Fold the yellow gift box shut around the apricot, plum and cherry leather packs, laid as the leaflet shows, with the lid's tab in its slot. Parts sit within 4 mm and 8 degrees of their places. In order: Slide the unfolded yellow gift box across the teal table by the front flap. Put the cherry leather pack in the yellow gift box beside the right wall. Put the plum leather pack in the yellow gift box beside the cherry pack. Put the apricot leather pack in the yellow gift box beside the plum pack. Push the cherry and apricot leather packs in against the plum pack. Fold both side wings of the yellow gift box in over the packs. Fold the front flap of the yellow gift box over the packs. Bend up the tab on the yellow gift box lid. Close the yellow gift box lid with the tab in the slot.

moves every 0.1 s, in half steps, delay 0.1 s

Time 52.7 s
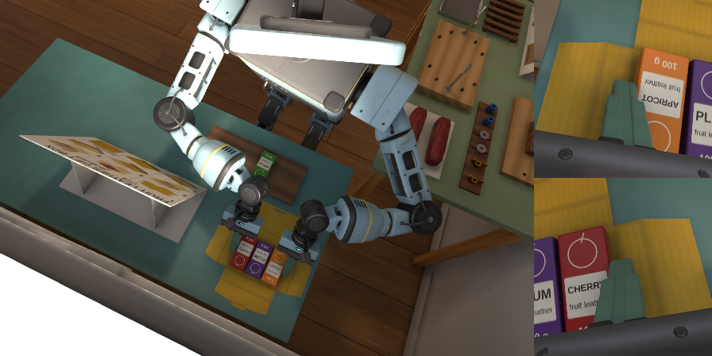C568 R491764295473576441409500542000e449719380 L538765275475576440408500539000e630728314

R443502527e447492531 L557500477
R443504525 L557502477
R449506523 L550506481
R460508519 L538512485
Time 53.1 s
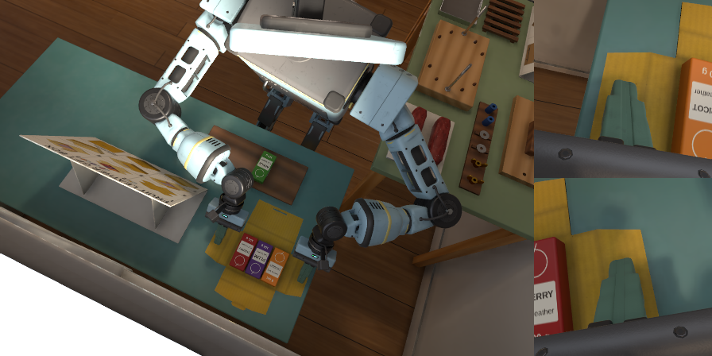C568 R479764300473576441409500542000e438718387 L549766271475576440408500539000e640721318

R472510513 L526512489
R486510506 L514512494
R496510502 L504508498
R500508500 L500508500
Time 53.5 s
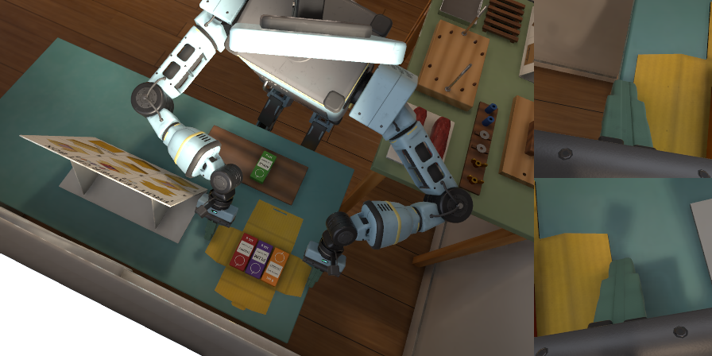C568 R474766303473576441409500542000e435719390 L554768268475576440408500539000e643719319

R500508500 L500508500
R502506500 L500508500
R502508500 L500510500502500500500
R502510500
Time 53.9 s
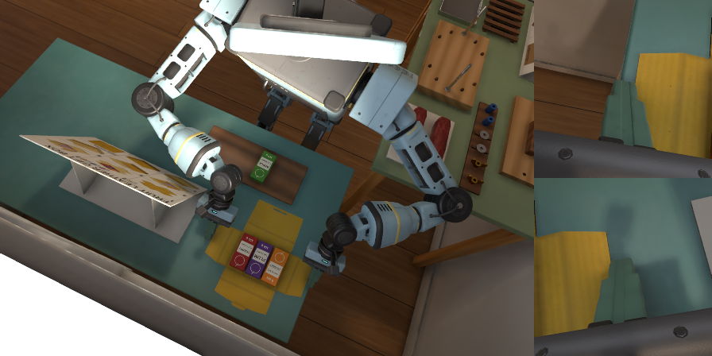C568 R474767303473576441409500542000e436720390 L554769268474576440408500539000e643720319

hold
hold
R502506498 L498506500
R504504498 L496502500502498500500
R506504496 L494502500
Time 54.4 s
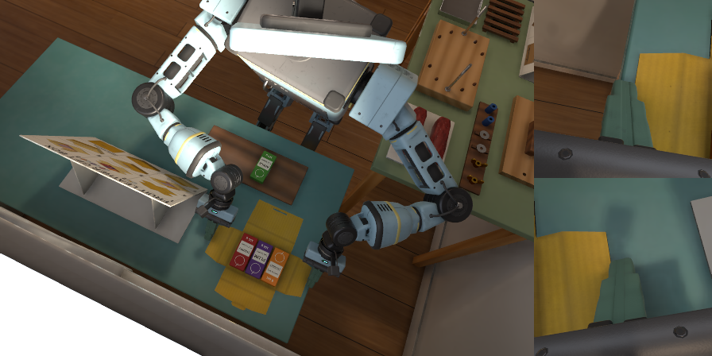C568 R474767303473576441409500542000e436720390 L554769269475576440408500539000e643720319

L494502502
R508502496 L496500500
hold
hold
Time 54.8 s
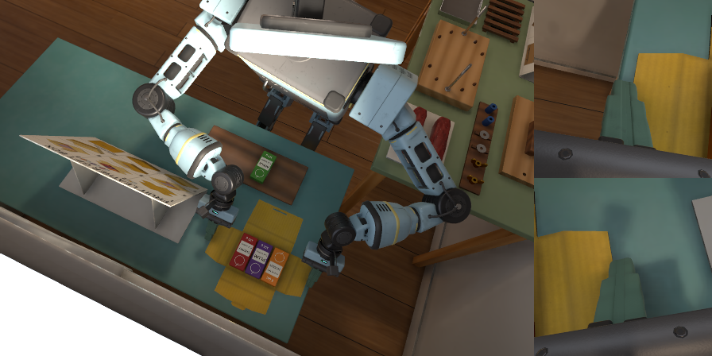C568 R475767302472576442409499542000e436720389 L553769269475576441408500538000e642720319

hold
R504502496
hold
R504500496 L498498500
R504498496 L498496500
R504494496 L498494500
R504490498 L496492502
R504490498 L496490502
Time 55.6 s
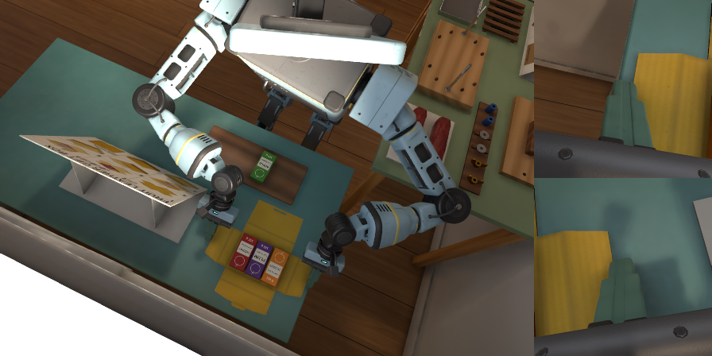C568 R475767302472577442409499542000e436719389 L554768268475577441408500538000e642720319

R506490498 L496488502
R506488498 L494486502
R508484498 L494486502
R508484498 L492486504
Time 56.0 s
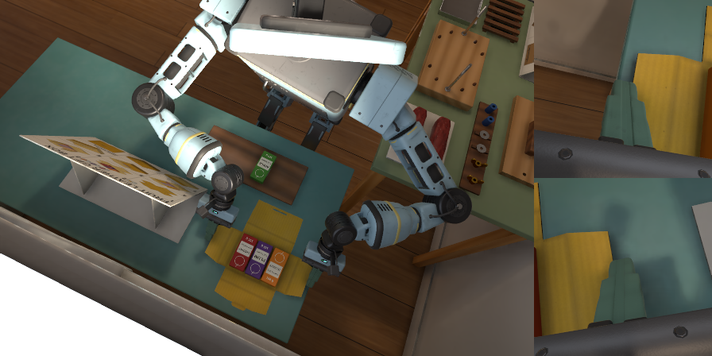C568 R475764302472577442409499542000e436718388 L553765269475577441408500538000e642719319

R508490498
hold
L496500502
hold
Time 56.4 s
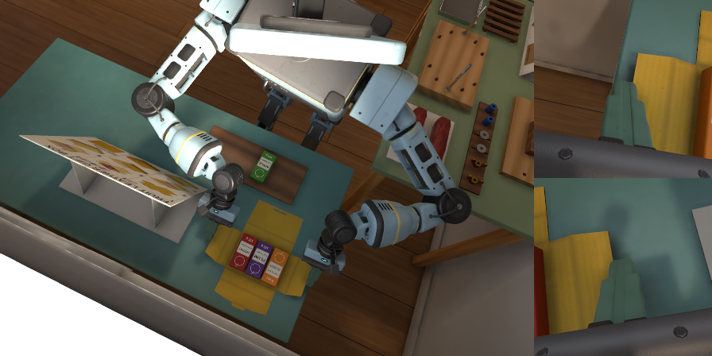C568 R475763302472576442409499542000e436718388 L553764269475576440408500538000e642719318

R506498498 L496498502
R508492496 L494494504
R510486496 L492488504
R514484494 L488486506
R518484494 L484486506
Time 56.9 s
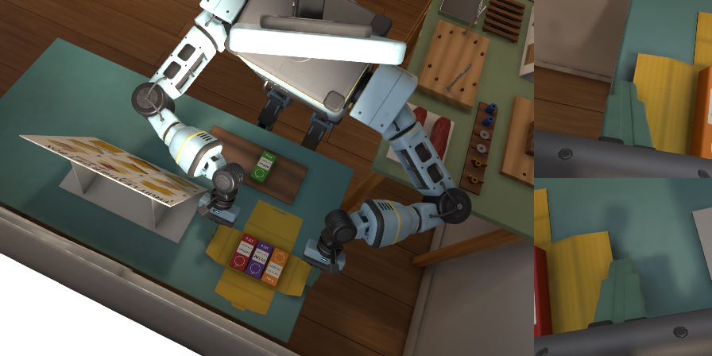C568 R476761302472576442409499542000e437717387 L552762269476576440407500538000e641719318

R520486491 L480486509
R522488491 L478486509
R522490491 L478490509
R522490491 L480490509
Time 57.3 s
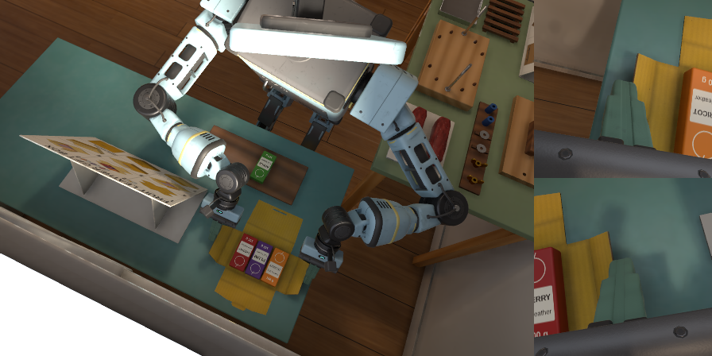C568 R479758300472576442409500542000e439715385 L549759271475577441408500538000e638721316

R524492489 L478492509
R524496489 L478496509
R522498489e518492486 L478500509
R522502489 L478500509
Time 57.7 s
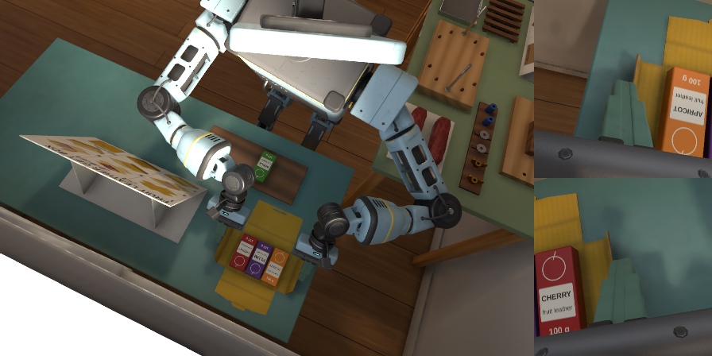C568 R483756298473576441409500542000e442715383 L545757272475576441408499538000e635722315

R520504491 L480502507
R516506492 L484504506
R514508494 L486506504
R510508494 L488506504
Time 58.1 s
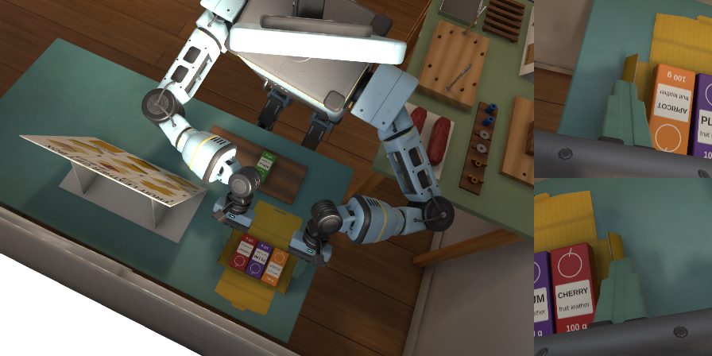C568 R487756297473576441409500542000e445714381 L541757274475576441408499538000e631725314

R506506496 L494504500
hold
hold
R490492502 L508490494
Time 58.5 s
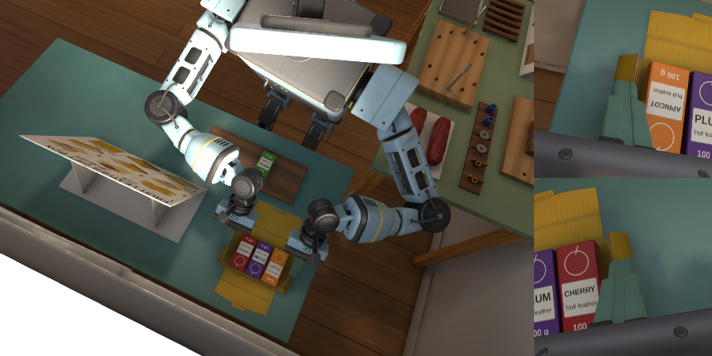C568 R489756296473576441409500542000e447714380 L539758275475577441408499539000e630726313

R480480505500500498516 L516476488500500500517
R478474507494500488500 L511474476506500512500e526472501
R482478508487500478537 L505480466513500524536
R486488508483502470500 L497488458517502530500
